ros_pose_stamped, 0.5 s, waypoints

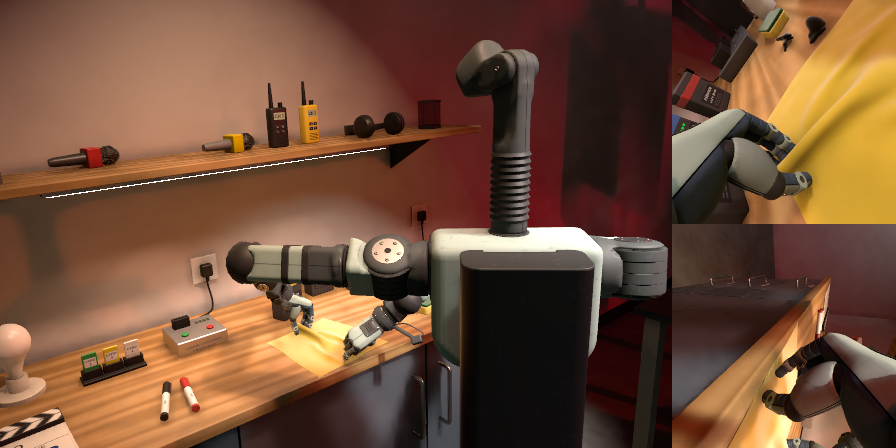R 286 333 870, 38 49 -78, -77 63 2, 10, tips 11 24 103, 13 55 104, 5 38 53, -8 35 47. L 422 485 873, 2 -1 -100, -77 64 -2, 21, tips 13 -16 105, 17 -49 106, 3 -50 105, -10 -49 102. Camera -874 137 1514, 95 18 -25, 17 -98 -6
right_pose: {position: {x: 0.2857, y: 0.3327, z: 0.8700}, orientation: {x: -0.400, y: 0.855, z: 0.151, w: 0.293}}
right_gripper: {position: 0.0099}
right_thumb: {thumb_x: 0.0109, thumb_y: 0.0238, thumb_z: 0.1033}
right_index: {index_x: 0.0126, index_y: 0.0549, index_z: 0.1043}
right_middle: {middle_x: 0.0054, middle_y: 0.0376, middle_z: 0.0527}
right_ring: {ring_x: -0.0085, ring_y: 0.0354, ring_z: 0.0470}
left_pose: {position: {x: 0.4215, y: 0.4854, z: 0.8727}, orientation: {x: -0.426, y: 0.905, z: -0.007, w: 0.006}}
left_gripper: {position: 0.0214}
left_thumb: {thumb_x: 0.0126, thumb_y: -0.0159, thumb_z: 0.1048}
left_index: {index_x: 0.0174, index_y: -0.0495, index_z: 0.1057}
left_middle: {middle_x: 0.0032, middle_y: -0.0503, middle_z: 0.1054}
left_ring: {ring_x: -0.0104, ring_y: -0.0492, ring_z: 0.1023}

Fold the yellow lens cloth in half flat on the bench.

right_pose: {position: {x: 0.2877, y: 0.3309, z: 0.8642}, orientation: {x: -0.402, y: 0.856, z: 0.144, w: 0.291}}
right_gripper: {position: 0.0000}
right_thumb: {thumb_x: 0.0134, thumb_y: 0.0279, thumb_z: 0.1030}
right_index: {index_x: 0.0137, index_y: 0.0466, index_z: 0.1033}
right_middle: {middle_x: 0.0054, middle_y: 0.0377, middle_z: 0.0525}
right_ring: {ring_x: -0.0084, ring_y: 0.0351, ring_z: 0.0474}
left_pose: {position: {x: 0.4190, y: 0.4863, z: 0.8667}, orientation: {x: -0.425, y: 0.905, z: -0.011, w: 0.004}}
left_gripper: {position: 0.0000}
left_thumb: {thumb_x: 0.0123, thumb_y: -0.0280, thumb_z: 0.1045}
left_index: {index_x: 0.0174, index_y: -0.0392, index_z: 0.1042}
left_middle: {middle_x: 0.0032, middle_y: -0.0399, middle_z: 0.1050}
left_ring: {ring_x: -0.0104, ring_y: -0.0387, ring_z: 0.1024}
